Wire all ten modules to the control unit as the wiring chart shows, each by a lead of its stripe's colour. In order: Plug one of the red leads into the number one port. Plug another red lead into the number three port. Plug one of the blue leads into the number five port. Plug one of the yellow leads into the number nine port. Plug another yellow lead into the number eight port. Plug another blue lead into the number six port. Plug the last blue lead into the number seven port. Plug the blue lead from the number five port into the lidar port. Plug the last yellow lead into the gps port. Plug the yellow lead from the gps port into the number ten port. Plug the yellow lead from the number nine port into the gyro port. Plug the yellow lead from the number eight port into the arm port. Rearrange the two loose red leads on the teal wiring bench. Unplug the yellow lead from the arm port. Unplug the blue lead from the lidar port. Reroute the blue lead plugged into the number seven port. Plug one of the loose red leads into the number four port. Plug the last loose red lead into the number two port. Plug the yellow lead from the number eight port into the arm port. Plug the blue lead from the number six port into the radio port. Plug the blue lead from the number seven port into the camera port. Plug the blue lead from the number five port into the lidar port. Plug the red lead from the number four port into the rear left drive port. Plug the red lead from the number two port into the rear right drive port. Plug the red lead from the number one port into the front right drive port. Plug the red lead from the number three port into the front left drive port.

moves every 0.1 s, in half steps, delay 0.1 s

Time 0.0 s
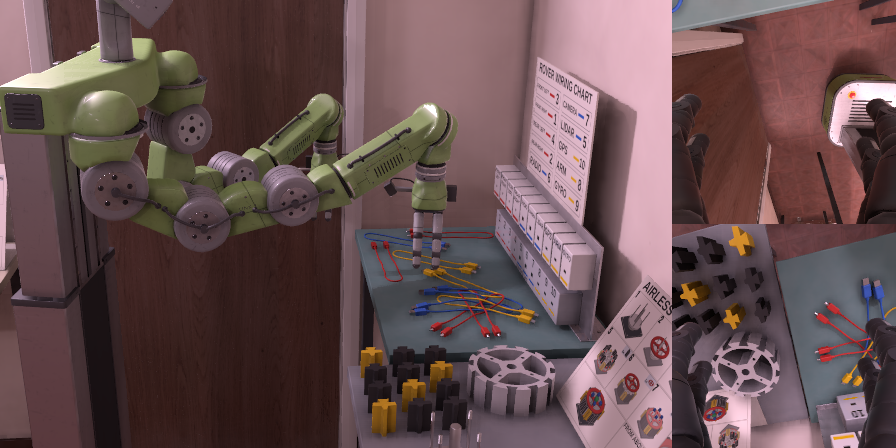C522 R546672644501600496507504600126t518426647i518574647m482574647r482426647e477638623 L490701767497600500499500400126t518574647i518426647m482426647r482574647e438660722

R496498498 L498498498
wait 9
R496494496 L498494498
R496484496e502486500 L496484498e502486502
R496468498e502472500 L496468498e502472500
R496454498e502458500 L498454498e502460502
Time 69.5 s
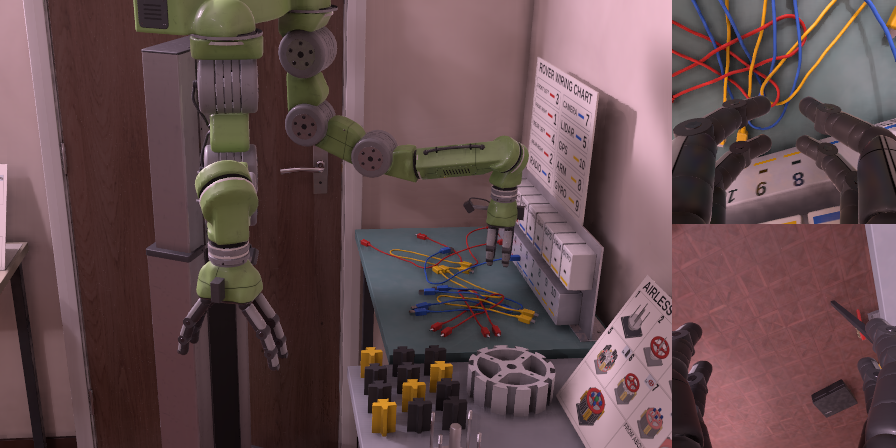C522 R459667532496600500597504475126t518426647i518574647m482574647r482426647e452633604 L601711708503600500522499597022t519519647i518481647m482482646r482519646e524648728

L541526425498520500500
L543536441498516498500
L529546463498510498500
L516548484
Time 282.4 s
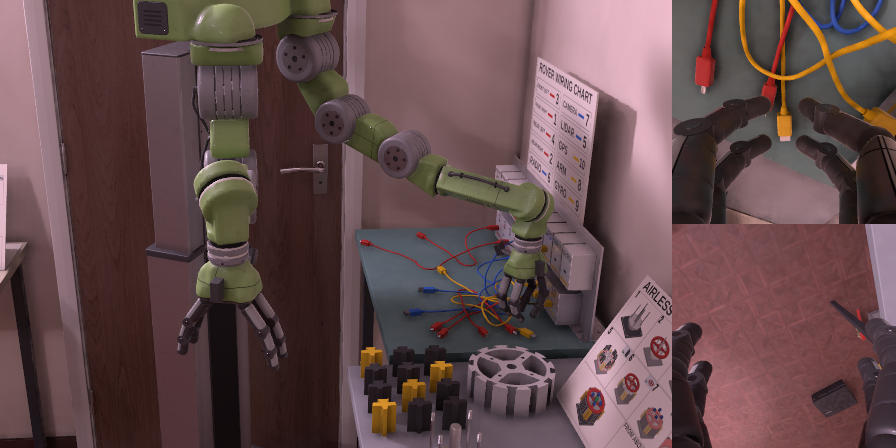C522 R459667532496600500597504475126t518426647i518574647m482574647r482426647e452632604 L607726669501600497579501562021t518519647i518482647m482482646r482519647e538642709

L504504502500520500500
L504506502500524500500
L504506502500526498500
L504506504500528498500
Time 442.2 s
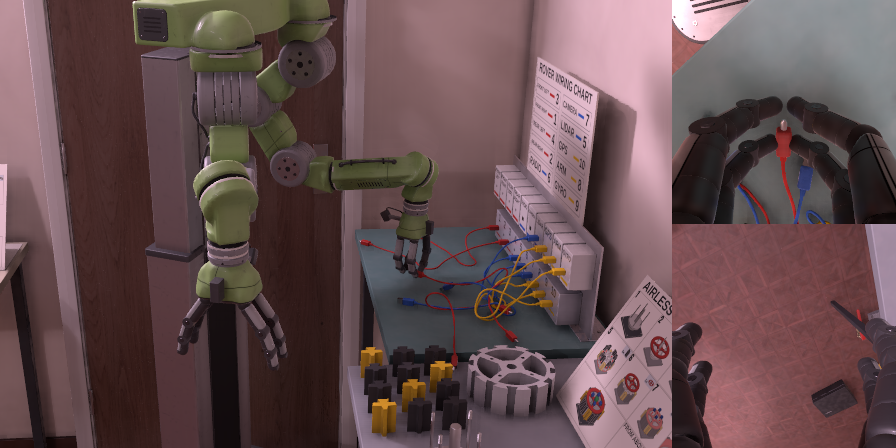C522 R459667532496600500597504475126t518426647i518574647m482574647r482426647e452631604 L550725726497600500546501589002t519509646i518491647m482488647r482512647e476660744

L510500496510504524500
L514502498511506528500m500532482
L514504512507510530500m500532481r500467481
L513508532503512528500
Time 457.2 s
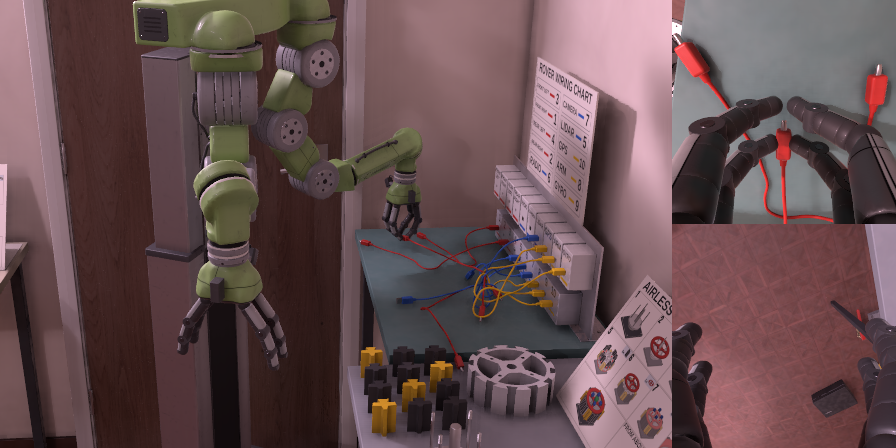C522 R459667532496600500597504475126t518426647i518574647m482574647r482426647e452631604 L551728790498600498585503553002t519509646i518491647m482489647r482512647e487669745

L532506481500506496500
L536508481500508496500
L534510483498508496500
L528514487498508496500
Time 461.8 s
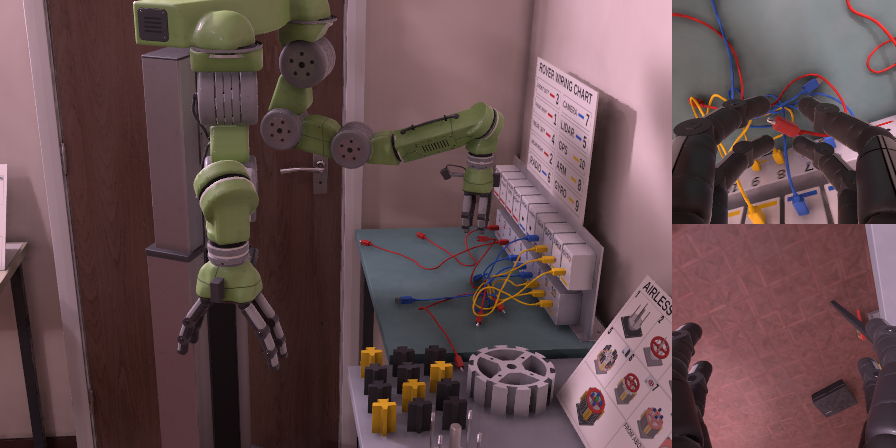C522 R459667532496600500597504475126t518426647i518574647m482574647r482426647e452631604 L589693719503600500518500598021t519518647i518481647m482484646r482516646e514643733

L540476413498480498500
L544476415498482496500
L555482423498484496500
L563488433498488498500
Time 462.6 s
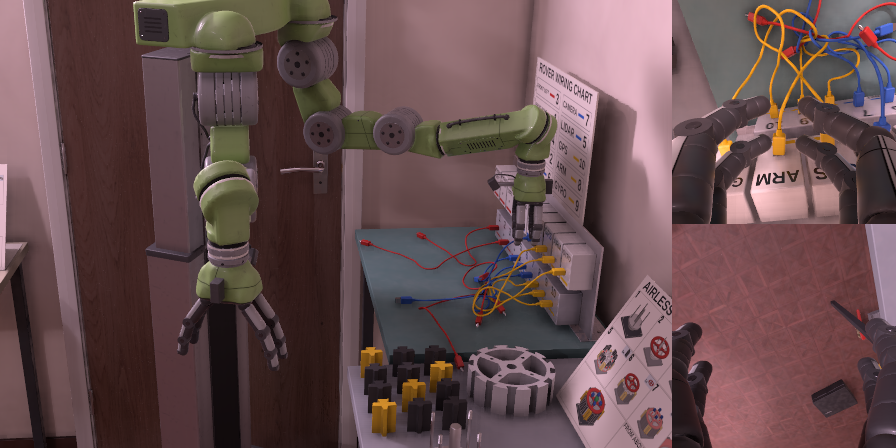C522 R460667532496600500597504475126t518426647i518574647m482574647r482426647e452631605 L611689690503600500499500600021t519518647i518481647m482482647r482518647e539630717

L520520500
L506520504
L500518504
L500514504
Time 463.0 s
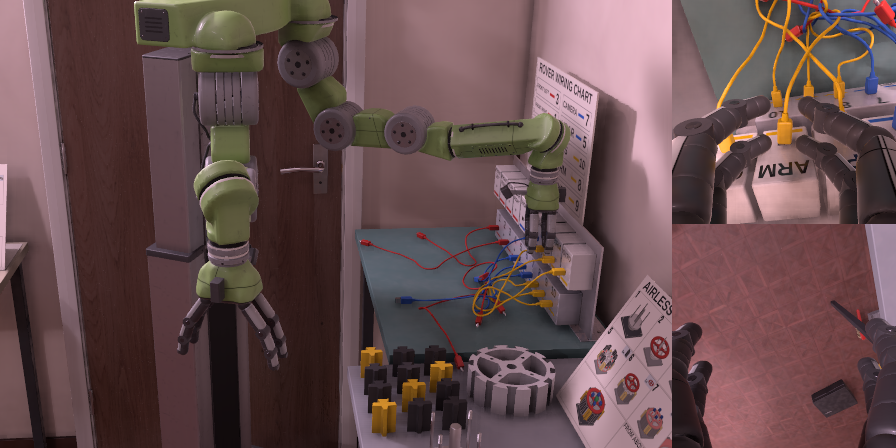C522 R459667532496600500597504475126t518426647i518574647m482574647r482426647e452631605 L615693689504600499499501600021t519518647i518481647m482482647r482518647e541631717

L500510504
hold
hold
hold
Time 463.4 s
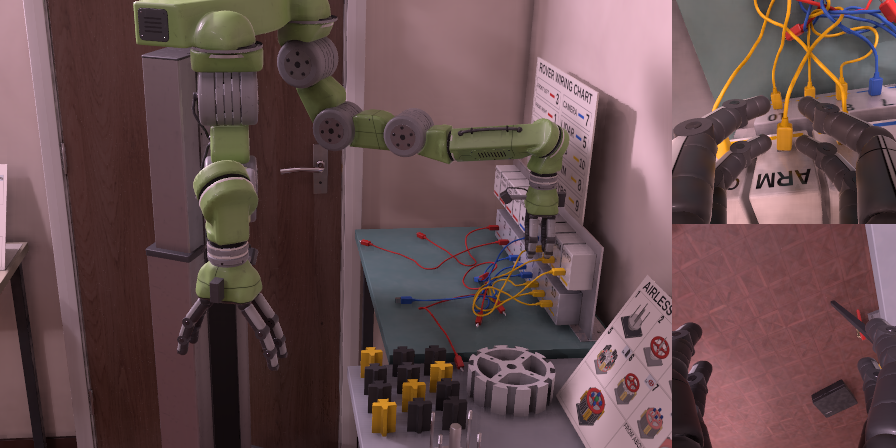C522 R459667532496600500597504475126t518426647i518574647m482574647r482426647e452631604 L615695689505600499499501600021t519518647i518481647m482482647r482518647e541632717

hold
L498510502
L498520504
L498524504
L500520504
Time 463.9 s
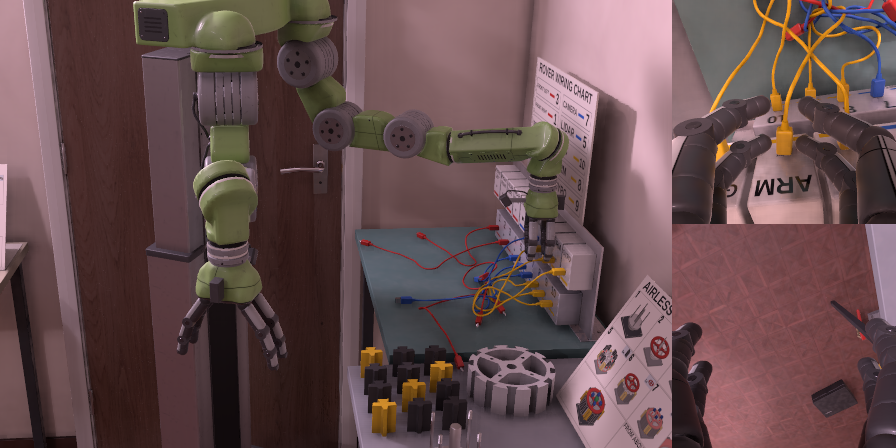C522 R459667532496600500597504475126t518426647i518574647m482574647r482426647e452631605 L615697689505600499499501600021t519518647i518481647m482482647r482518647e541634717

L498512502
hold
hold
L498498504
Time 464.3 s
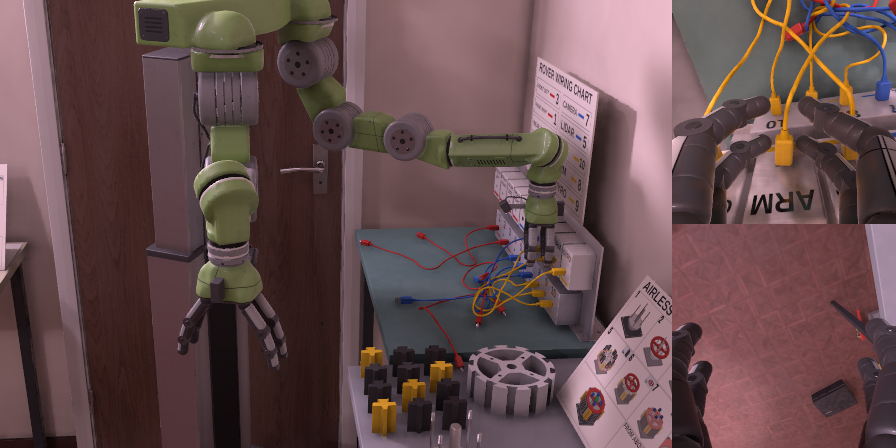C522 R459667532496600500597504475126t518426647i518574647m482574647r482426647e452631605 L615700689505600499499501600021t519518647i518481647m482482647r482518647e540635717

Lt500497500i500504500m500503500r500497500
Lt500494500i500506500m500505500r500494500
Lm500505500
Lt500494500i500506500m500505500r500494500
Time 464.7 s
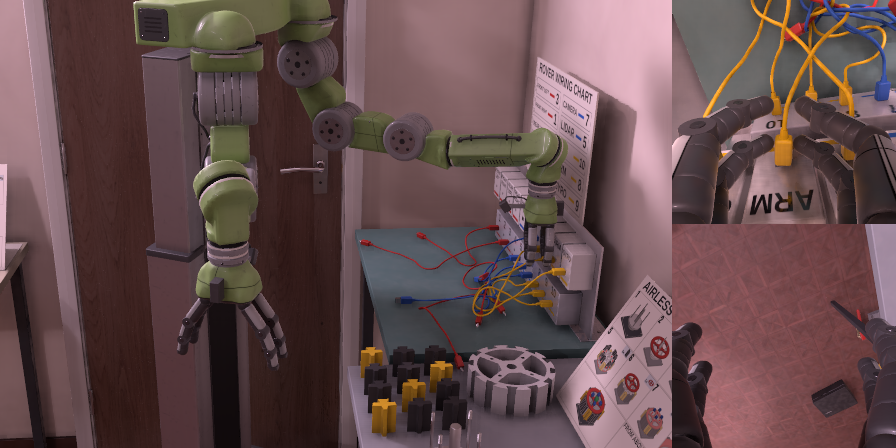C522 R459667532496600500597504475126t518426647i518574647m482574647r482426647e452631605 L615700689505600499499501600011t519513647i518486647m482485647r482515647e540635717

Lt500494500i500506500m500501500r500499500
Lt500494499i500506499r500500499
Lt500494500i500506500
Lt500495500i500506500m500501499r500499499
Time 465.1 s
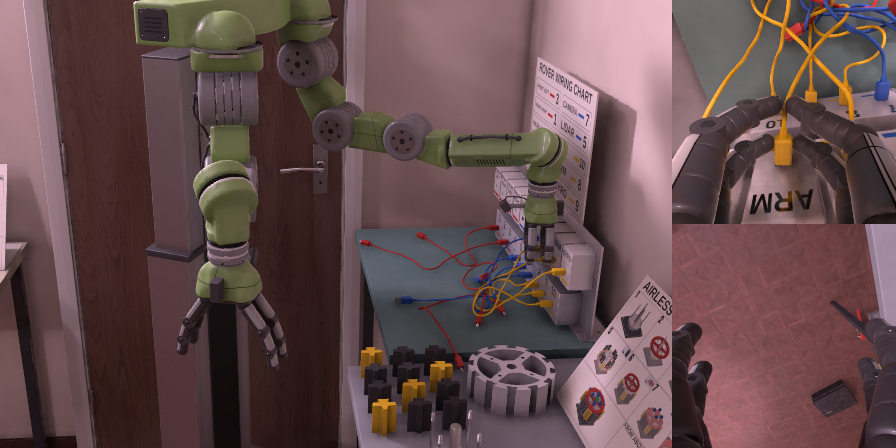C522 R459667532496600500597504475126t518426647i518574647m482574647r482426647e452631604 L615700689505600499499501600000t519507647i518492647m482485647r482515647e540635717

Lt500495500i500505500
Lt500494499i500507499
Lt500492496i500511494m500511496r500490496
Lt499481489i500528483m500528487r500473487
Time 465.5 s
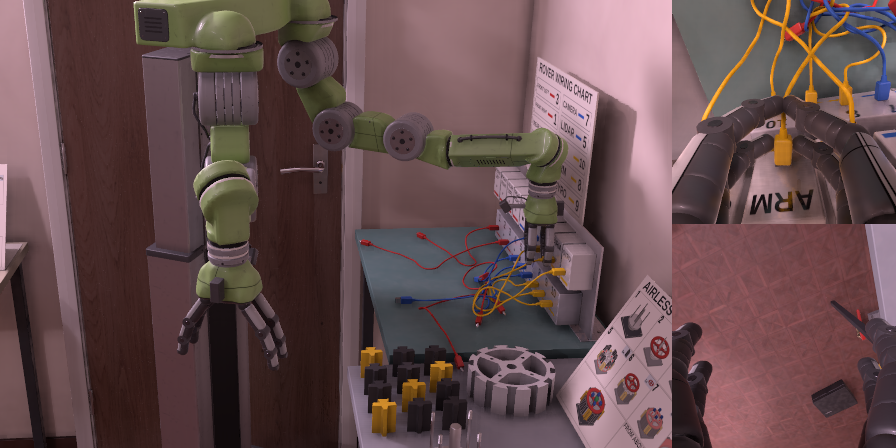C522 R459667532496600500597504475126t518426647i518574647m482574647r482426647e452631604 L615700689505600499499501600000t519504648i518494648m482485647r482514647e540635717

Lt499471480i500540469m500541474r500460475
Lt500470479i500542467m500543471r500458472
hold
hold
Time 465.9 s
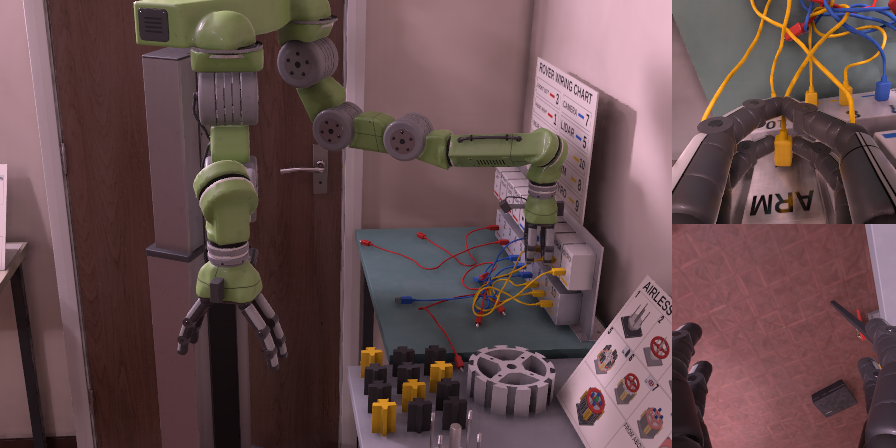C522 R459667532496600500597504475126t518426647i518574647m482574647r482426647e452631605 L615700689505600499499501600000t519502646i518496647m482487646r482513646e540635717

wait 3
L496498502
L494498502
L492498502500498500500
L488498502
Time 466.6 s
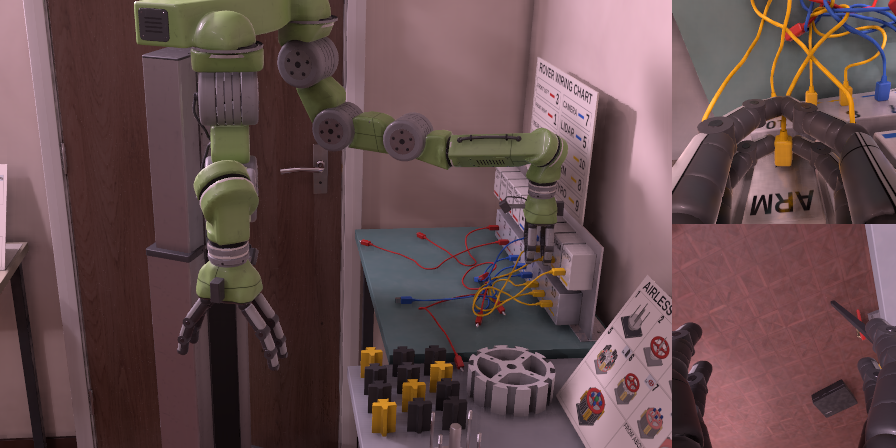C522 R460667532496600500597504475126t518426647i518574647m482574647r482426647e452631605 L615700689505600499499501600000t519502646i518496647m482487646r482513646e540635717

L482498502500498500500
L480500504500498500500
L478500504500498500500
L484496502500496500500t499472480
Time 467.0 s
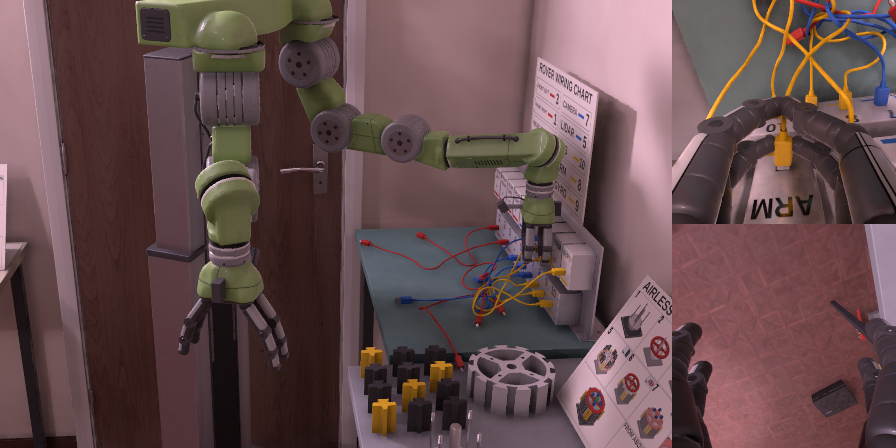C522 R459667532496600500597504475126t518426647i518574647m482574647r482426647e452631605 L613700689505600499497501600000t519502646i518496647m482487646r482513646e537636718

L488500502
L492502502500498500500
L494502502
L494498502
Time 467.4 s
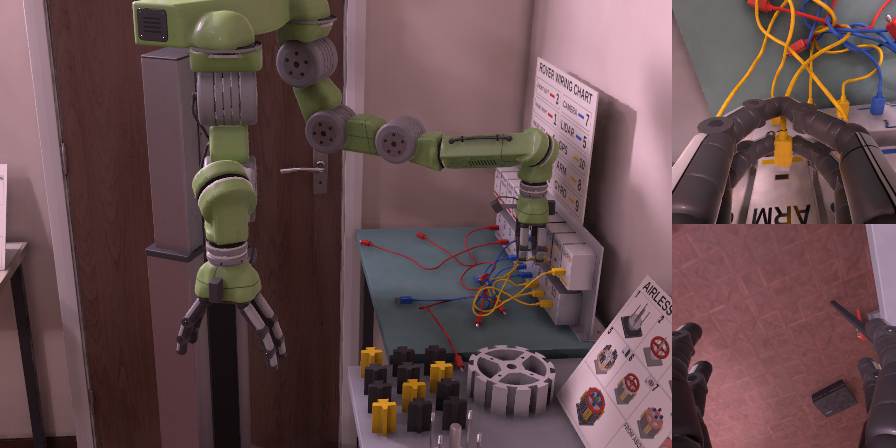C522 R459667532496600500597504475126t518426647i518574647m482574647r482426647e452631604 L610700689505600500495501600000t519502646i518496647m482487646r482513646e536637718

L494498504
hold
hold
hold
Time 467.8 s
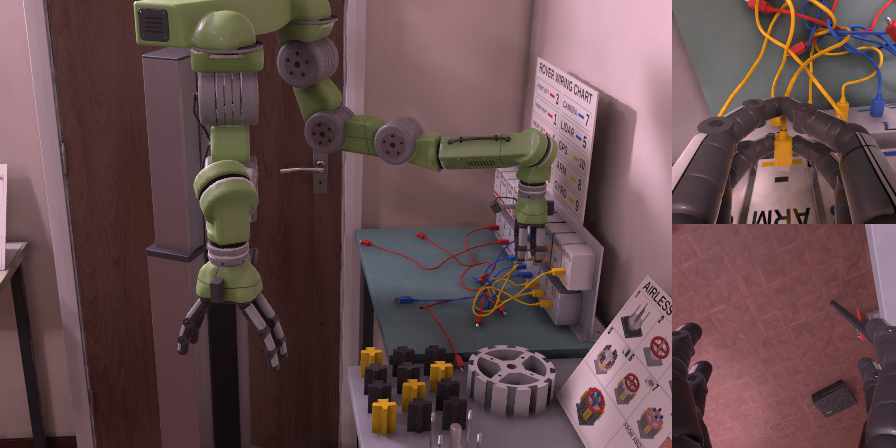C522 R459667532496600500597504475126t518426647i518574647m482574647r482426647e452631605 L610700689505600500495501600000t518502646i518495647m482487646r482513646e535637718

hold
hold
hold
hold
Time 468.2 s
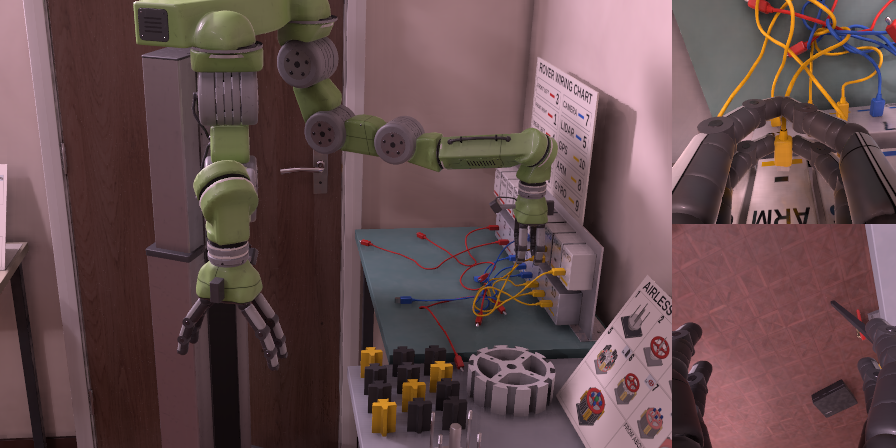C522 R459667532496600500597504475126t518426647i518574647m482574647r482426647e452631604 L610700689505600500495501600000t518502646i518495647m482487646r482513646e536637718

hold
L496498502500498500500t500473481i500541468m500541472r500460473
L494496504500494500500t500481488i500530480m500533482r500468483
L490492504500490500500t500497497i500510494m500515495r500485495
L488490504500488500500t500508500i500496499m500503500r500497500
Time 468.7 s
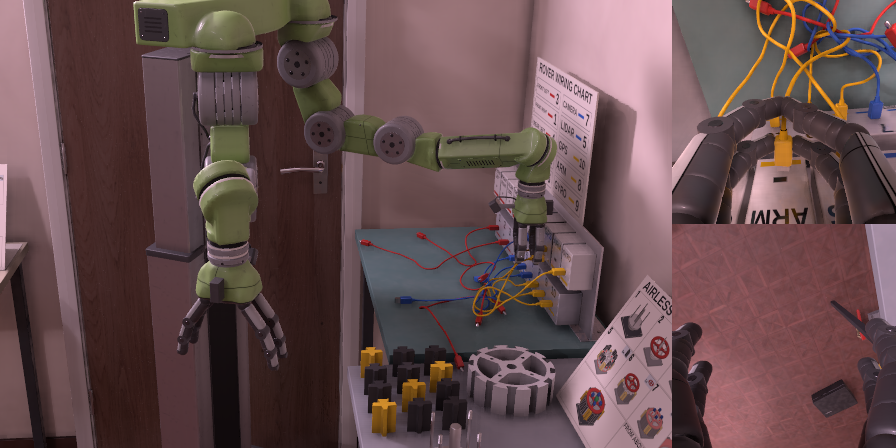C522 R459667532496600500597504475126t518426647i518574647m482574647r482426647e452631604 L609699690505600500492500600000t519502646i518495647m482487646r482513646e535637718

L484486506500482502500t500508501i500494500m500503500r500497500
L480484508500478502500t500506501m500504499r500496500
L478478508500472502500m500505499r500494499
L474478506498468502500m500506498
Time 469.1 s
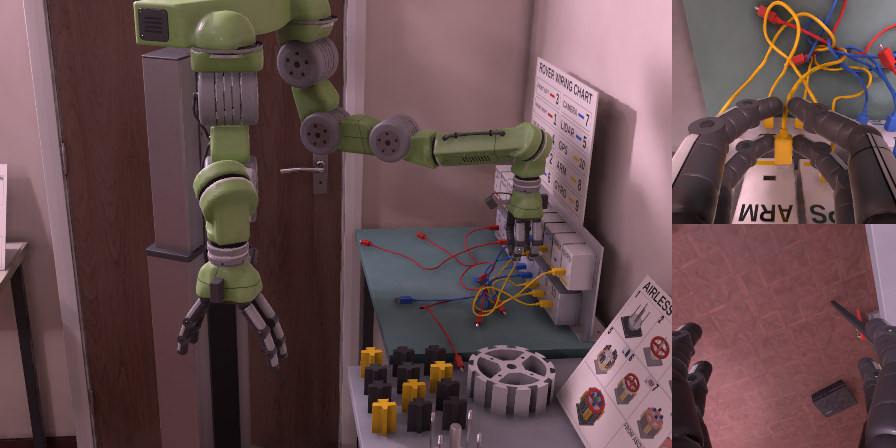C522 R459667532496600500597504475126t518426647i518574647m482574647r482426647e452631604 L604696691504600501475500597004t519511647i518490646m482486648r482514648e532636719

L472476507498466502500m500507498r500493498
L470476509500464502500m500508497r500492497
L472478511500462502500t500499500m500509497
L474482514500462502500m500509497r500491497
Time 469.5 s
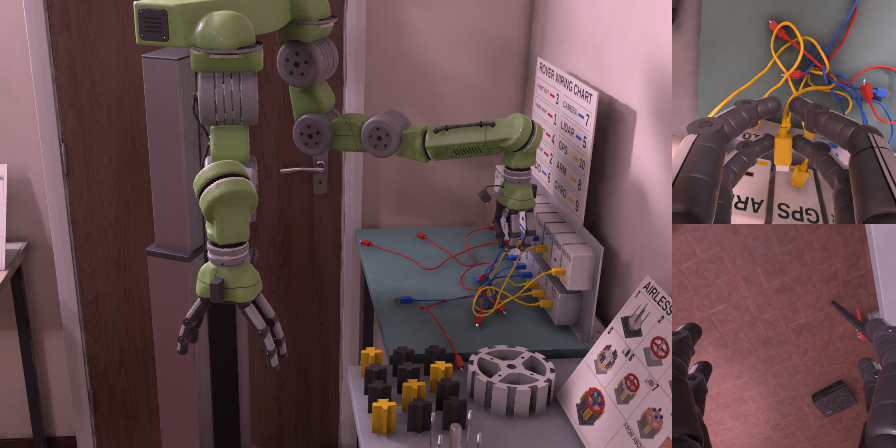C522 R459667532496600500597504475126t518426647i518574647m482574647r482426647e452631604 L598692692504600501454501589005t519511647i518490646m482486648r482514648e528634720

L476488516500464502500m500510496
L478494518500464502500m500511496r500490496
L480496518500462502500r500489496
L480498518500462502500m500512496
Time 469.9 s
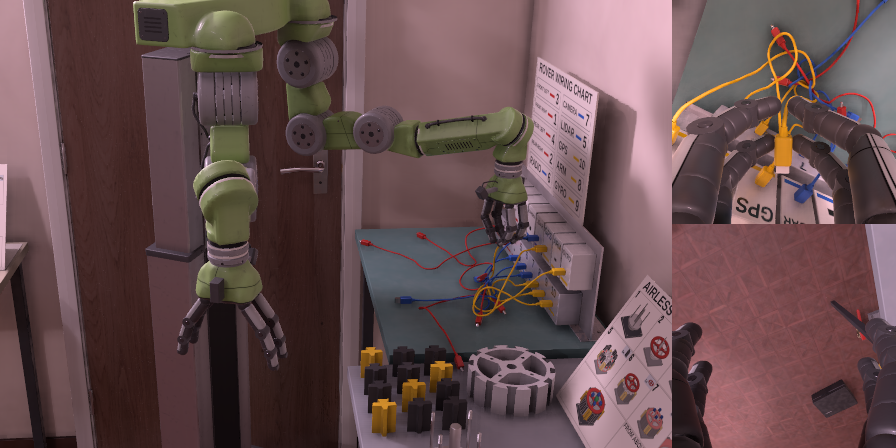C522 R459667532496600500597504475126t518426647i518574647m482574647r482426647e452631604 L591690695502600502429500570004t519510647i518490646m482486648r482514648e523632723

L480498518500462500500m500513495r500488495
L482498520500462500500
L482496520500462500500m500514495r500487495
L480498518500464500500m500514494r500486494
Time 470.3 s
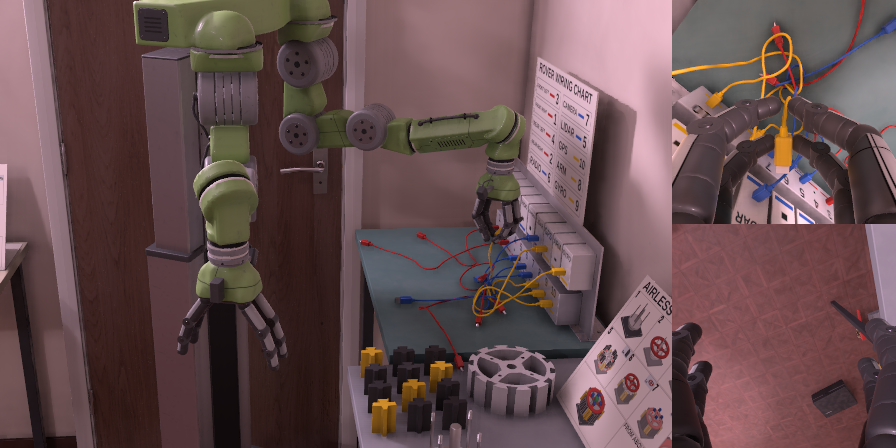C522 R459667532496600500597504475126t518426647i518574647m482574647r482426647e452631604 L587689698502600502414501551004t519510647i518490646m482486648r482514648e520631725

L480498518500464500500m500515494
L480498520500462500500r500485494
L482496520500462500500m500516493
L482498520498462502500r500484493
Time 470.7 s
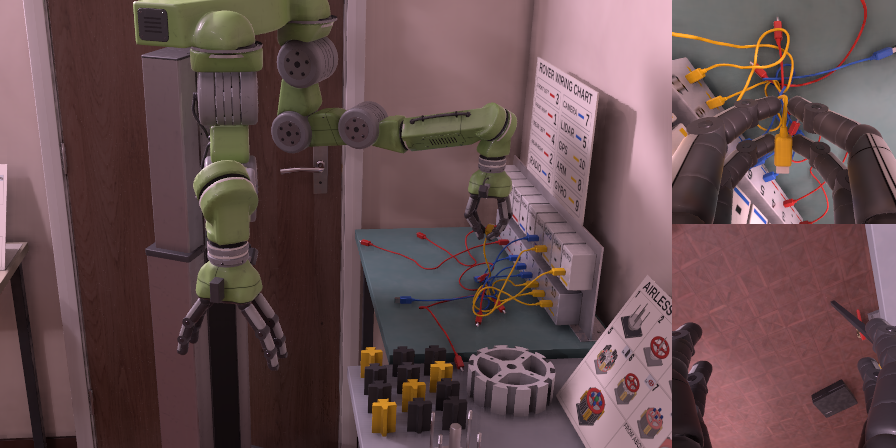C522 R459667532496600500597504475126t518426647i518574647m482574647r482426647e452631604 L582689701502600503402501522004t519510647i518490646m482486648r482513648e514632728

L480500520498464502500m500517493
L480502520500464500500r500483493
L480506520502462500500m500518492r500483492
L480510520500462500500r500482492
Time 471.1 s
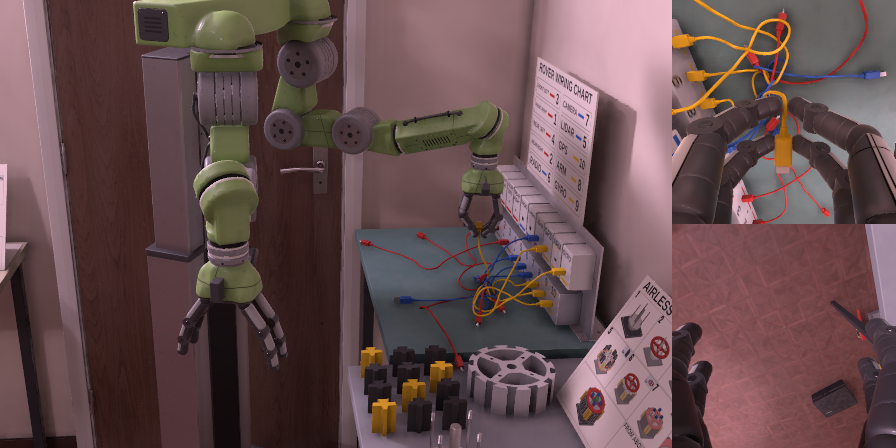C522 R459667532496600500597504475126t518426647i518574647m482574647r482426647e452631604 L578689703501600502400501498004t519510647i518490646m482487647r482513648e512635730

L480512518500462500500m500519492
L480514520500462502500r500481491
L480514522500464502500m500520491
L480516522500464500500r500480491
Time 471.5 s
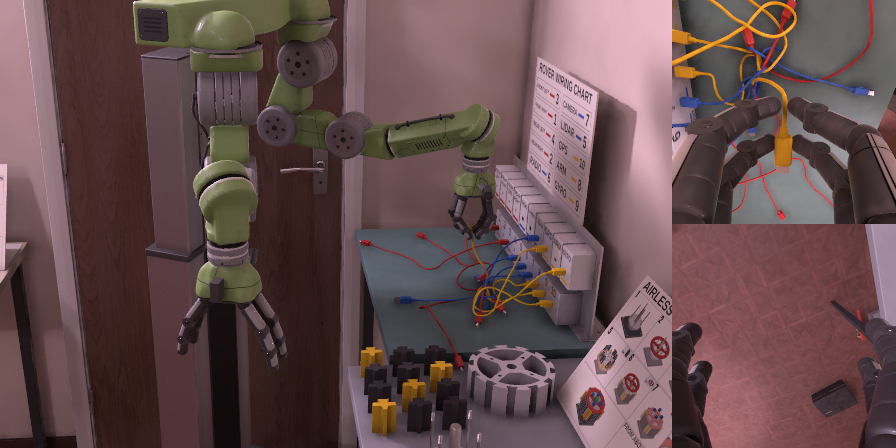C522 R459667532496600500597504475126t518426647i518574647m482574647r482426647e452631604 L573692706499600502406500467004t519510647i518490646m482487647r482513647e506639733

L480516520500464500500m500521491
L480514518500466500500m500521490
L482512516500472500500m500522490r500479490
L486512514500476500500
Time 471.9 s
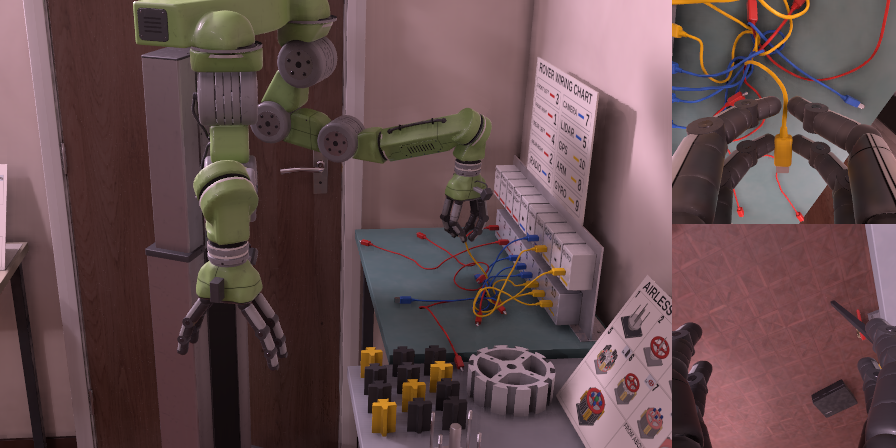C522 R459667532496600500597504475126t518426647i518574647m482574647r482426647e452631604 L569695708499600502415501447004t519510647i518490646m482487647r482513647e503641735

L490508512500480500500m500523489r500478490
L492506510500484500500
L494504508500490500500m500524489r500477489
L494502506500494500500
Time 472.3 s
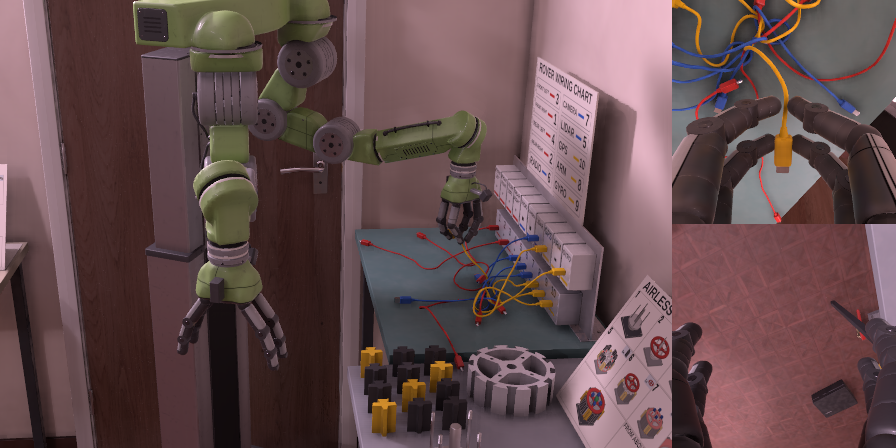C522 R459667532496600500597504475126t518426647i518574647m482574647r482426647e452631604 L568697710499600502424501435004t519510647i518490646m482487647r482513647e500643736

Lm500525488e512550496
Lr500476488
hold
Lm500526487r500475488
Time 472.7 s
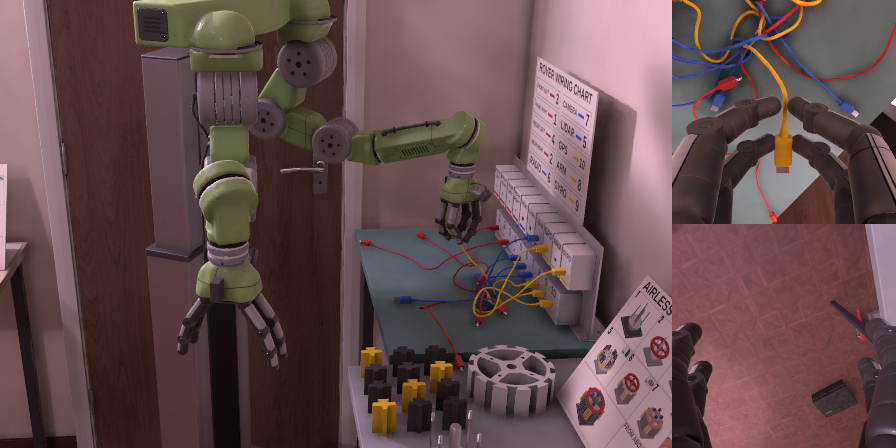C522 R459667532496600500597504475126t518426647i518574647m482574647r482426647e452631604 L567697710499600502425501434004t519510647i518490646m482487647r482513647e500643736

hold
L496506506500498502500m500527487r500474487
L492512508502494504500
L484524514502488506500m500527486
L478536520504484508500m500528486r500473486
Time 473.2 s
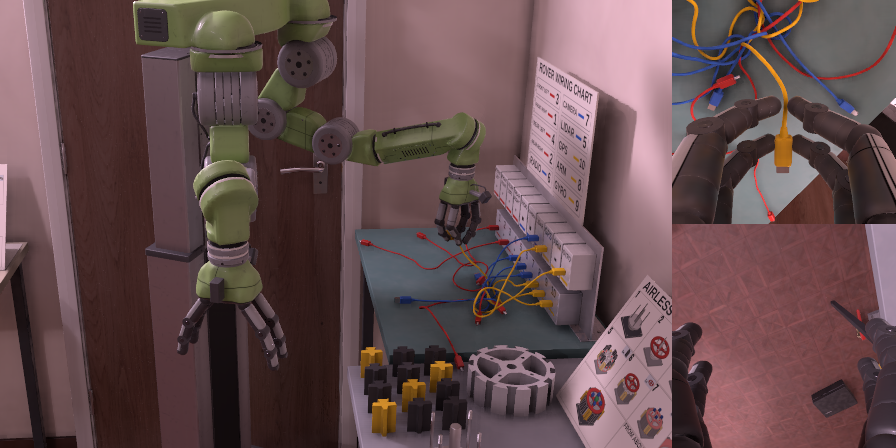C522 R459667532496600500597504475126t518426647i518574647m482574647r482426647e452631604 L566699710497600503427500432004t519510647i518490646m482487647r482513647e499643736

L473550529506480512500
L469558533506476514500m500528485r500472486
L467566533504474514500m500529485
L471568529504476510500r500471485
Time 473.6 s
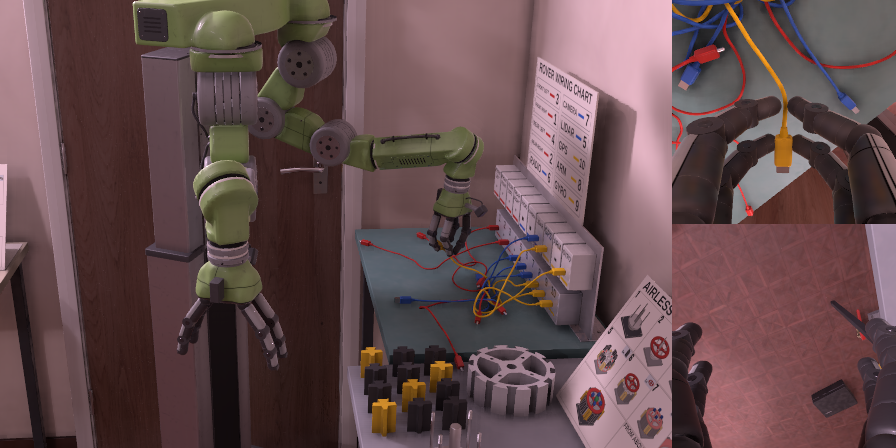C522 R459667532496600500597504475126t518426647i518574647m482574647r482426647e452631604 L560710715487599506438497421004t519510647i518490646m482487647r482513647e498646738

L472568521504480508500
L476560514502486504500m500530484
L482550510502490502500r500470484
L484542506502492502500
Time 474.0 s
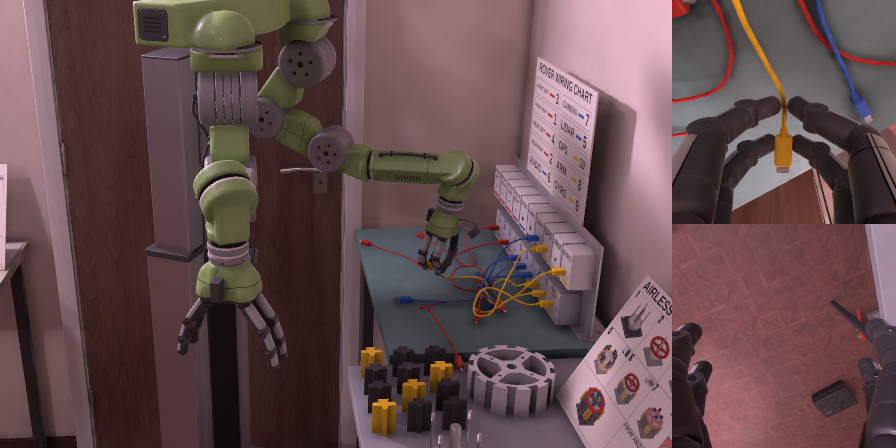C522 R459667532496600500597504475126t518426647i518574647m482574647r482426647e452631604 L555722718482598506449496414004t519510647i518490646m482487647r482513647e496649738

L488534504502494500500m500531483
L490528506502496500500r500469483
L492522506500496500500m500532483
L494518504500496500500m500532482r500468483
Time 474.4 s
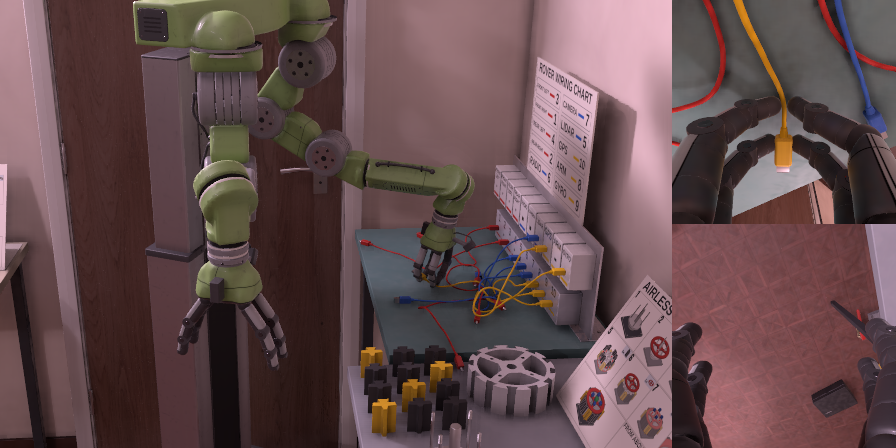C522 R459667532496600500597504475126t518426647i518574647m482574647r482426647e452631604 L553730719480598507453497412004t519510647i518490646m482487647r482513647e495652739

L496512504
L498506502r500468482
L498502502m500533482r500467482
Lm500533481
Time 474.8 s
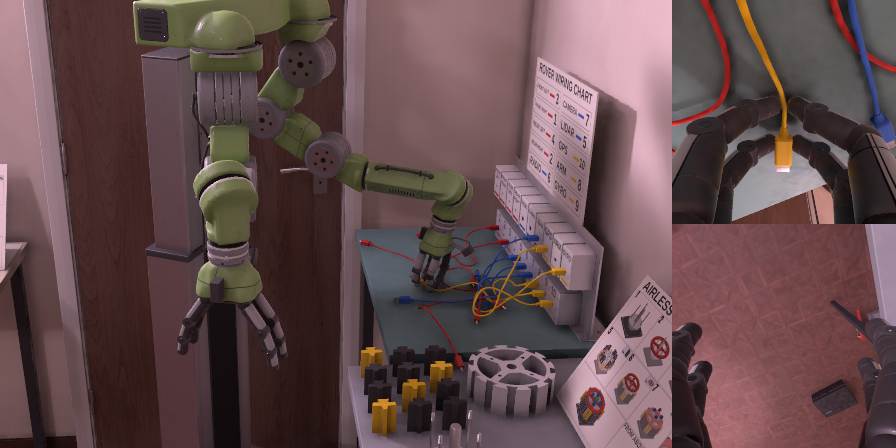C522 R459667532496600500597504475126t518426647i518574647m482574647r482426647e452631604 L552733719480598507455497411004t519510647i518490646m482487647r482513647e495653739

Lr500466481
Lm500534481
Lm500534480
hold
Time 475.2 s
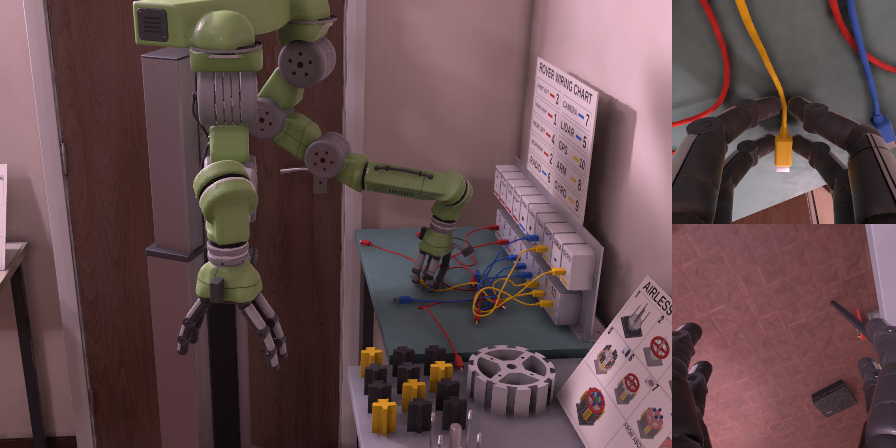C522 R459667532496600500597504475126t518426647i518574647m482574647r482426647e452631604 L552733719480598507455497411004t519510647i518490646m482487647r482513647e495653739

Lt500505500i500495500m500530481r500470482
Lt500509500i500490500m500526483r500474483
Li500488500m500524483r500475483
Li500490500m500523484r500476484
